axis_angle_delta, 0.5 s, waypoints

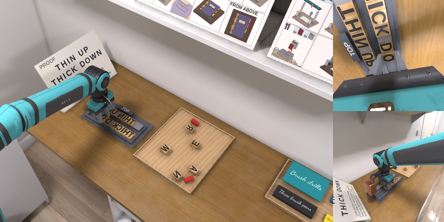R 680 1 39, 0 0 -100, -100 7 0, 33. Base. Camera 13 -717 1137, 57 34 -75, 52 -85 1

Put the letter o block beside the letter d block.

position: 0.0 0.0 -0.7; gripper: 2.9
